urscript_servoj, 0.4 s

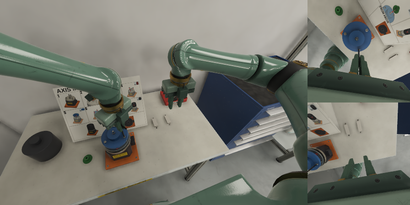R joints 84 49 -78 115 127 -120 108, 416 -214 263, 0 0 -100, -3 -100 0, 30. L joints 123 5 -128 104 133 -61 133, 396 17 234, 0 0 -100, 60 -80 0, 4. Torso joints 410. Base. Camera 120 -25 628, 66 -21 -72, -31 -95 0
servoj([1.4660, 0.8591, -1.3530, 2.0055, 2.2216, -2.0997, 1.8785]) # right
rq_move(187) # right
servoj([2.1535, 0.0802, -2.2412, 1.8103, 2.3175, -1.0700, 2.3221]) # left
rq_move(245) # left
set_torso([0.410])
set_base([0.000, 0.000, 0.0000])

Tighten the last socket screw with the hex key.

servoj([1.4662, 0.8571, -1.3534, 2.0026, 2.2218, -2.1003, 1.8781]) # right
servoj([2.0874, 0.1210, -2.1823, 1.8052, 2.2600, -1.1420, 2.0561]) # left
rq_move(255) # left
set_base([0.000, 0.000, -0.0003])
